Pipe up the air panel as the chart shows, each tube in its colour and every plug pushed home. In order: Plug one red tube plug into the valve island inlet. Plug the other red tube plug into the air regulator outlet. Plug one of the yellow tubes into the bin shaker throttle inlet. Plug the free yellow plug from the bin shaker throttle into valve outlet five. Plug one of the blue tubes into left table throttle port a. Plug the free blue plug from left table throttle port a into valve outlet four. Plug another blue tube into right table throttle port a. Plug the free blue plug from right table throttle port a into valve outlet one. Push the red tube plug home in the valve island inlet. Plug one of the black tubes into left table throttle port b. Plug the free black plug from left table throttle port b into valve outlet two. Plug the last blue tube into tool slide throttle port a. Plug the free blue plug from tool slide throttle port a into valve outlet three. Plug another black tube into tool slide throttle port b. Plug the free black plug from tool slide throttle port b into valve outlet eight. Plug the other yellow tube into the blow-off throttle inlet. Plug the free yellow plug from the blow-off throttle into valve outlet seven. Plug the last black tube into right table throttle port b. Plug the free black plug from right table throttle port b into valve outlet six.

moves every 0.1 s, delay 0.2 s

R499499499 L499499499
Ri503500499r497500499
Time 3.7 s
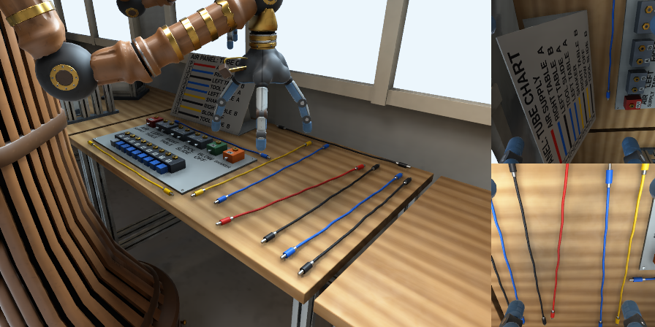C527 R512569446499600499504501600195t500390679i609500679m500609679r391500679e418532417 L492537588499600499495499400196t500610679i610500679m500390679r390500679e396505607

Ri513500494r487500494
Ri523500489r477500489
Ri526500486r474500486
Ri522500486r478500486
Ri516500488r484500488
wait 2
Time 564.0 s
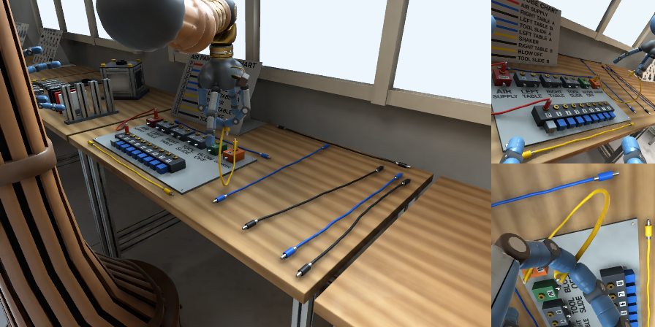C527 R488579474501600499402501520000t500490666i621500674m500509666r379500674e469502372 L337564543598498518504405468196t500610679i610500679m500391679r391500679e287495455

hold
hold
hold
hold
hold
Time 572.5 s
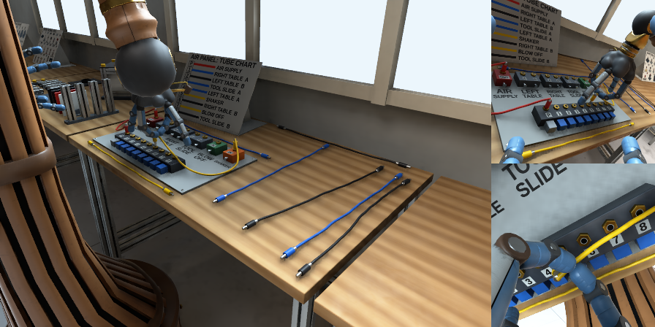C527 R431602515501600501450501413000t500490666i621500674m500509666r380500675e457529413 L337564543598498518504405468196t500610679i610500679m500391679r391500679e287495455

hold
hold
hold
hold
hold
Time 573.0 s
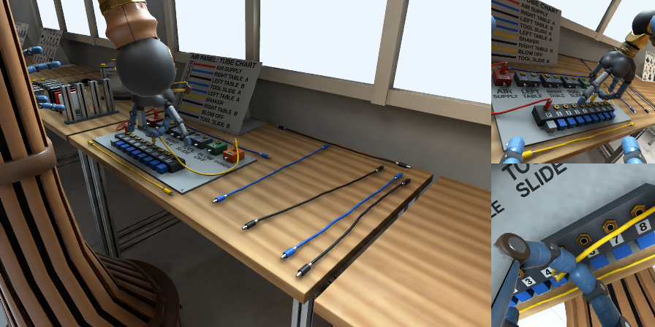C527 R431602515501600501450501413000t500490666i621500674m500509666r380500675e457529413 L337564543598498518504405468196t500610679i610500679m500391679r391500679e287495455

hold
hold
hold
hold
hold
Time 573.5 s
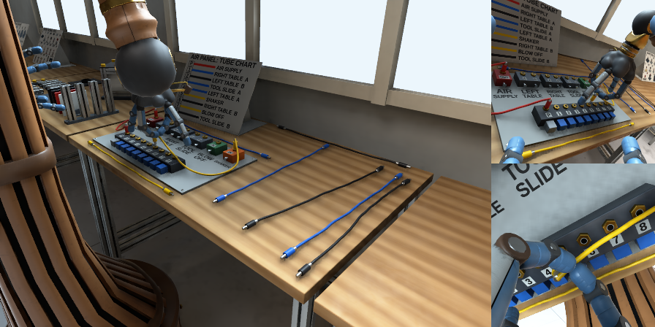C527 R431602515501600501450501413000t500490666i621500674m500509666r380500675e457529413 L337564543598498518504405468196t500610679i610500679m500391679r391500679e287495455

hold
hold
hold
hold
hold
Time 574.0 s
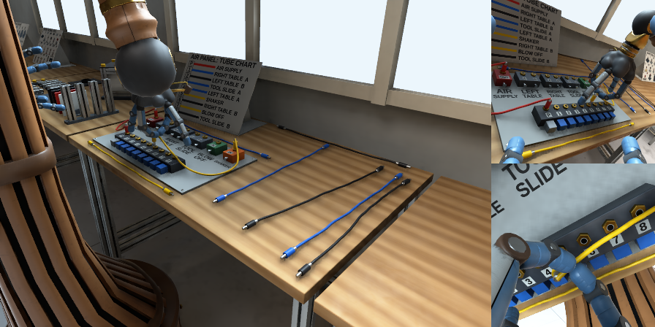C527 R431602515501600501450501413000t500490666i621500674m500509666r380500675e457529413 L337564543598498518504405468196t500610679i610500679m500391679r391500679e287495455

hold
hold
hold
hold
hold
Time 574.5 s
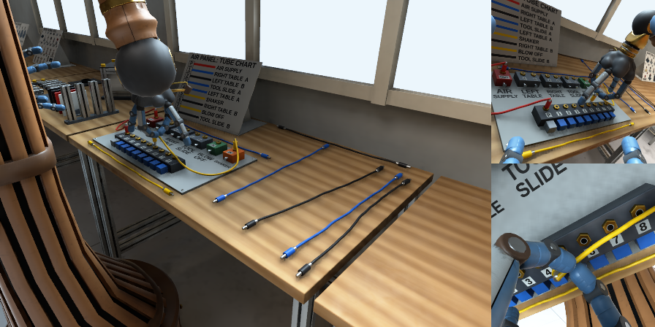C527 R431602515501600501450501413000t500490666i621500674m500509666r380500675e457529413 L337564543598498518504405468196t500610679i610500679m500391679r391500679e287495455

hold
hold
hold
hold
hold
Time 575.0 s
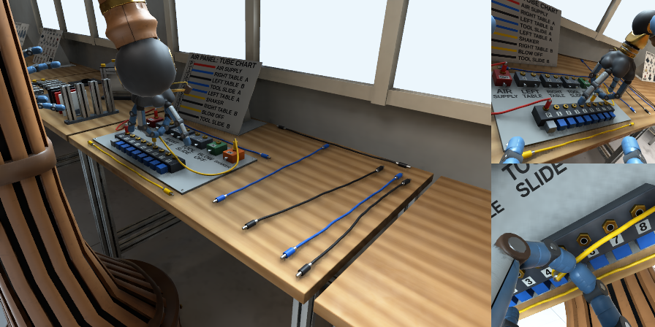C527 R431602515501600501450501413000t500490666i621500674m500509666r380500675e457529413 L337564543598498518504405468196t500610679i610500679m500391679r391500679e287495455

hold
hold
hold
hold
hold
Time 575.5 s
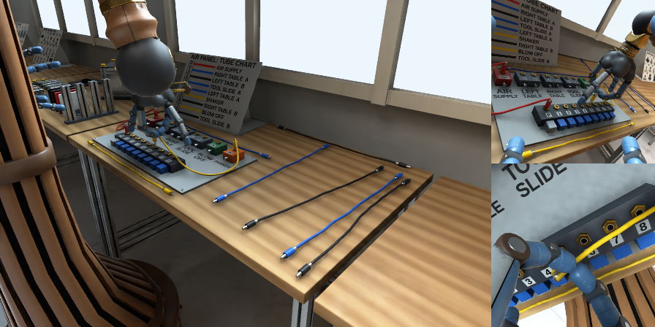C527 R431602515501600501450501413000t500490666i621500674m500509666r380500675e457529413 L337564543598498518504405468196t500610679i610500679m500391679r391500679e287495455

hold
hold
hold
hold
hold
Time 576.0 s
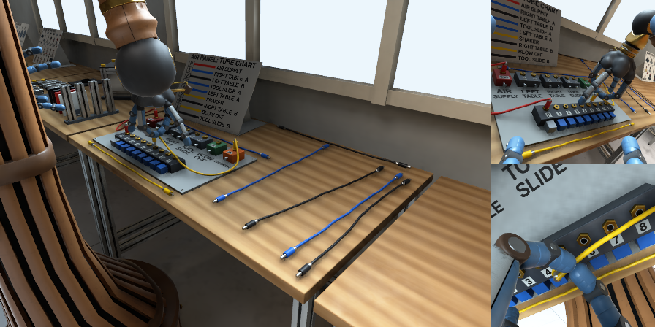C527 R431602515501600501450501413000t500490666i621500674m500509666r380500675e457529413 L337564543598498518504405468196t500610679i610500679m500391679r391500679e287495455

R500500500
hold
R500501501
hold
hold
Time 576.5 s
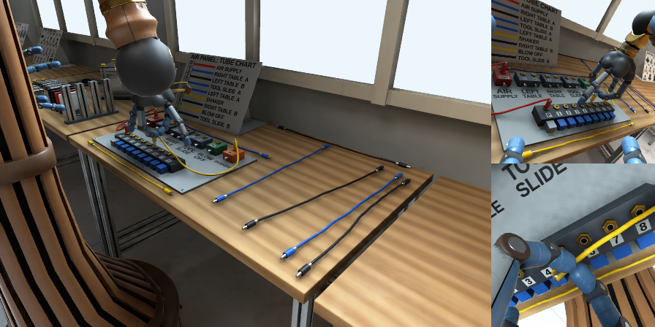C527 R431602515501600501450501413000t500490666i621500674m500509666r380500675e457529413 L337564543598498518504405468196t500610679i610500679m500391679r391500679e287495455

R500501500
hold
R500501500
R500501500
R500501500
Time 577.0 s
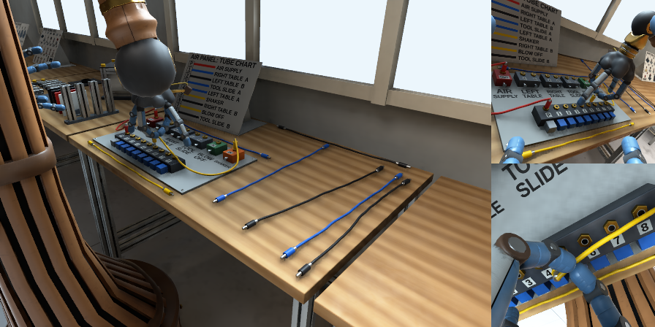C527 R431602515501600501450501413000t500490666i621500674m500509666r380500675e457529414 L337564543598498518504405468196t500610679i610500679m500391679r391500679e287495455

hold
hold
hold
hold
hold
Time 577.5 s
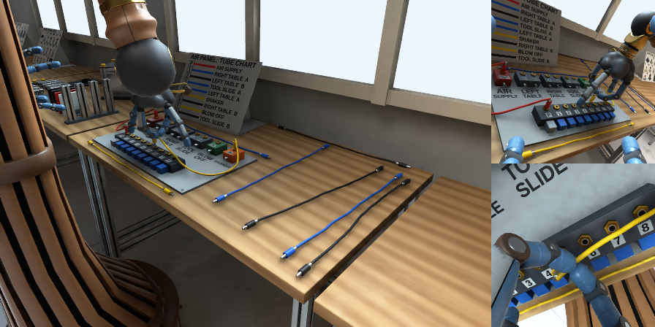C527 R431603515501600501450501413000t500490666i621500674m500509666r380500675e457529414 L337564543598498518504405468196t500610679i610500679m500391679r391500679e287495455

hold
hold
hold
hold
hold
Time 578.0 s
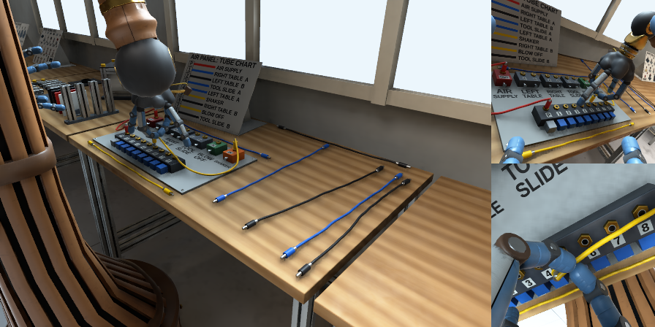C527 R431603515501600501450501413000t500490666i621500674m500509666r380500675e457529414 L337564543598498518504405468196t500610679i610500679m500391679r391500679e287495455

hold
hold
hold
hold
hold
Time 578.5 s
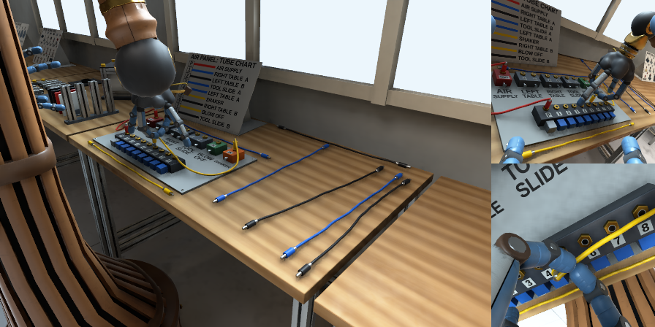C527 R431603515501600501450501413000t500490666i621500674m500509666r380500675e457529414 L337564543598498518504405468196t500610679i610500679m500391679r391500679e287495455

R500500499
R500501499
hold
R500501500
R500501500
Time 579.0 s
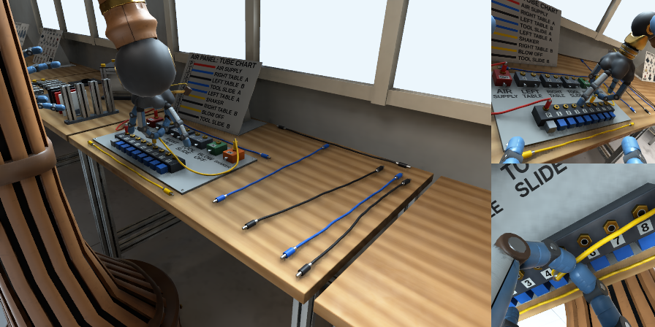C527 R431603515501600501450501413000t500490666i621500674m500509666r380500675e457529413 L337564543598498518504405468196t500610679i610500679m500391679r391500679e287495455

R500501500
R500501500
R500502500
R501502500
R501502500
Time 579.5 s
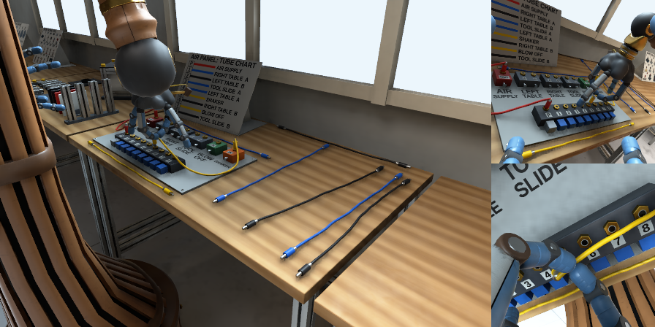C527 R431604515501600501450501413000t500490666i621500674m500509666r380500675e457529414 L337564543598498518504405468196t500610679i610500679m500391679r391500679e287495455

hold
R500501500
hold
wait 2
R500501500t500509493i501500500m500488491r499500500
R500502501t500511491i499500501m500484488r500499500
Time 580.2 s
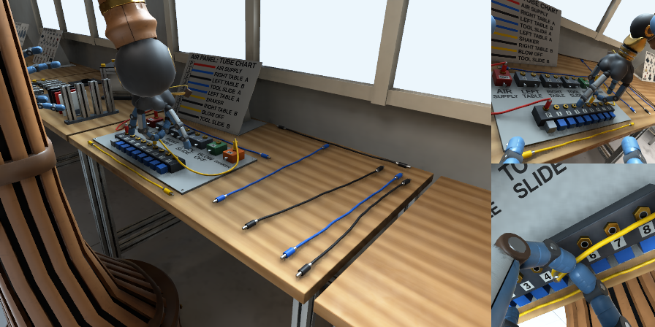C527 R431604515501600501450501413000t500490665i621500674m500509666r380500675e457529414 L337564543598498518504405468196t500610679i610500679m500391679r391500679e287495455

R499503501t500512491i497500502r502500501
R499503500i495500502r504500502
R499504500m500484488r504500502
R499504501i497500501
R499504501r502500501
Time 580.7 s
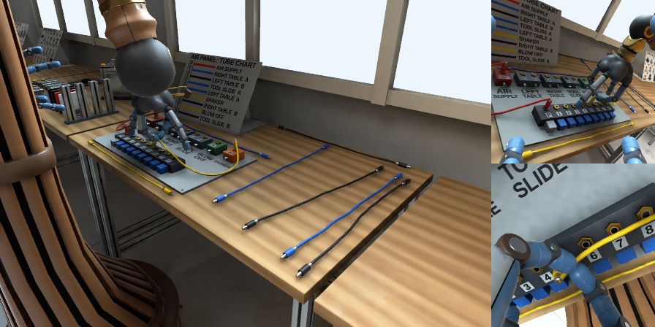C527 R431605515501600501450501413000t500491665i618500676m500508666r381500676e456529414 L337564543598498518504405468196t500610679i610500679m500391679r391500679e287495455

R499504501
R499504500
R498504500
R499504500r501500500e495502501
R499505501
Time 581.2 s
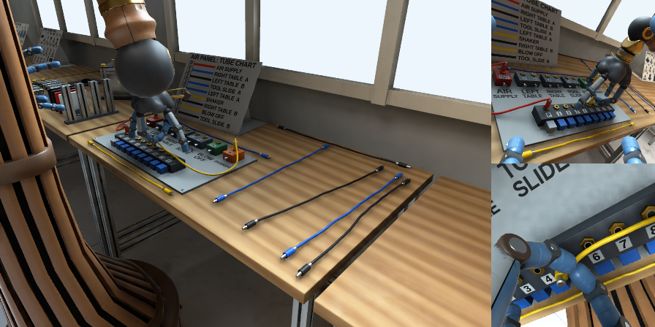C527 R430607515501600501450501413000t500491665i616500677m500508666r384500677e456530414 L337564543598498518504405468196t500610679i610500679m500391679r391500679e287495455

R499505501e490503500
R499505501
hold
R500504500
hold
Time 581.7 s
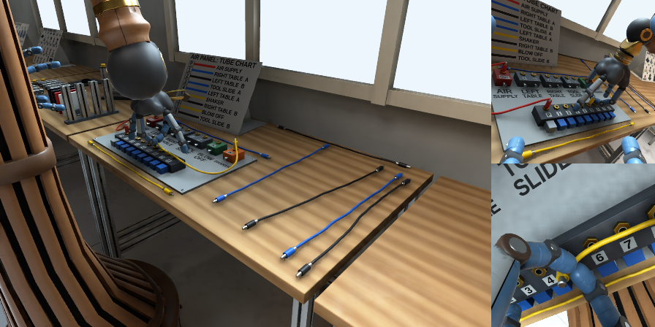C527 R429608516501600501450501413000t500491665i616500677m500508666r385500677e453531414 L337564543598498518504405468196t500610679i610500679m500391679r391500679e287495455

hold
hold
R500502499t500510492m500486489
R501500499t500509493m500487491
R501499499t500507494i498500501m500490493r501500501
R501499499t500507495i501500500m500491494r499500500
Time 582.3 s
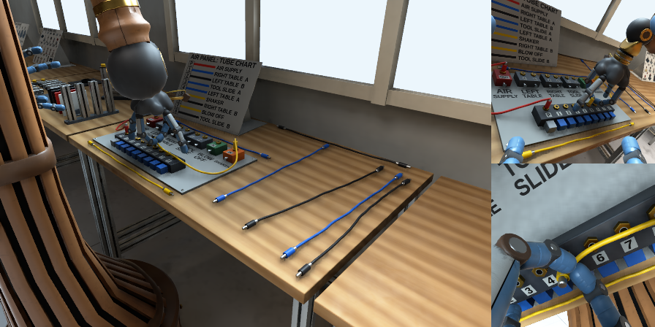C527 R429608516501600501450501413000t500491665i616500677m500508666r385500677e453531414 L337564543598498518504405468196t500610679i610500679m500391679r391500679e287495455

Ri502500499r497500499
Ri504500498r496500498
Rr496500498
Ri503500499
Rt500507495i502500499r498500499
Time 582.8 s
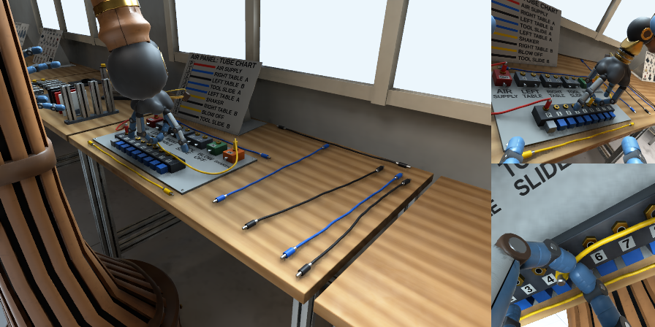C527 R429608516501600501450501413000t500491666i618500676m500509666r383500676e453531414 L337564543598498518504405468196t500610679i610500679m500391679r391500679e287495455

Rt500504496i508500496m500495495r492500496
Rt500498496i517500490m500502496r484500490
Rt500494497i520500487m500506497r484500490
Rt500494498i516500489m500507498r484500489
Rt500494500i511500491m500507500r488500492
Rt500498500i507500494m500506500r491500493
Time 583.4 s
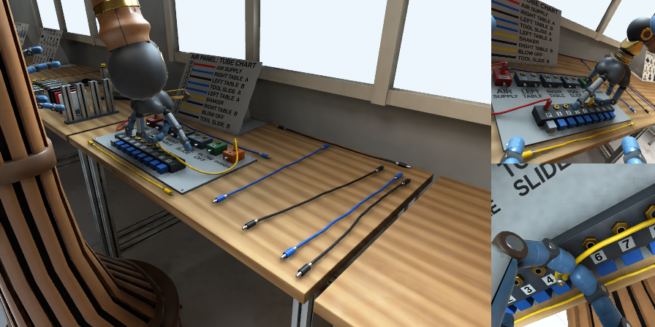C527 R429608516501600501450501413002t500489663i635500667m500510663r368500668e453531414 L337564543598498518504405468196t500610679i610500679m500391679r391500679e287495455

Rm500504501r495500495
Rm500501501
R500499500m500499501
R500498500m500498500
R500497500r499500500
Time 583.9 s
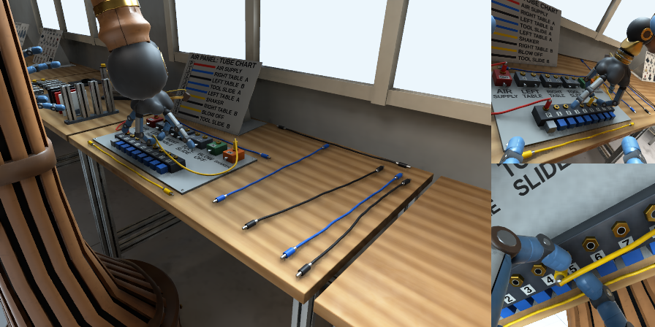C527 R429608516501600501450501413015t500484662i646500658m500518663r355500658e453531414 L337564543598498518504405468196t500610679i610500679m500391679r391500679e287495455

R500497500
R500496500m500499500
R500494500
R500492500
R500491499
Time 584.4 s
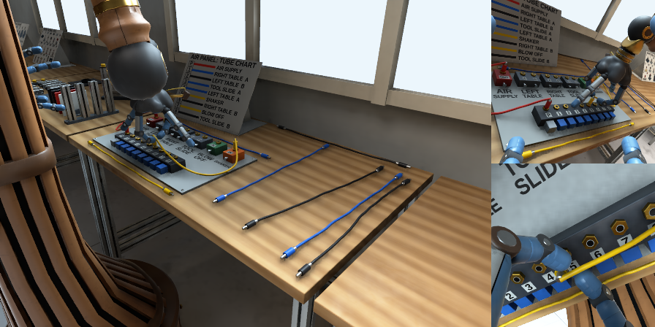C527 R429606516501600501450501413013t500484662i646500658m500517663r353500657e453531414 L337564543598498518504405468196t500610679i610500679m500391679r391500679e287495455

R500492499
R500493500
hold
hold
hold
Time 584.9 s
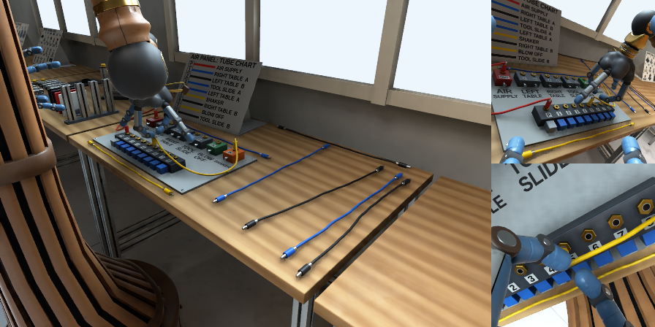C527 R429602516501600501450501413013t500484662i646500658m500516663r354500658e453531414 L337564543598498518504405468196t500610679i610500679m500391679r391500679e287495455

Rt500505500m500495500
R499499501
R498499503m500495500
R497499504t500505500m500494499
R497500505m500495500
R497500504t500504501m500495500
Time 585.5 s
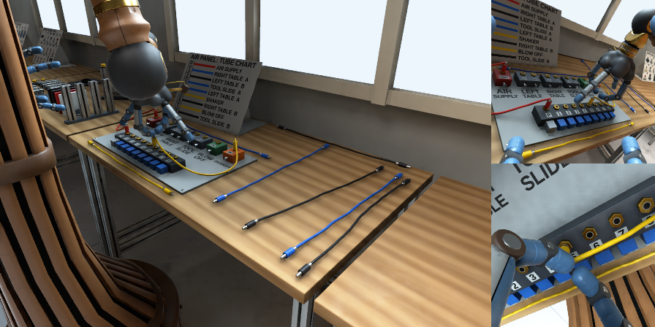C527 R429601516501600501450501413004t500488662i646500658m500512663r354500658e452531414 L337564543598498518504405468196t500610679i610500679m500391679r391500679e287495455

R498500503t500501499i499500500m500498498
R498500502t500504497i496500503m500494495r503500503
Ri492500506m500493495r507500506
Ri492500506r509500507
Ri492500506r508500507
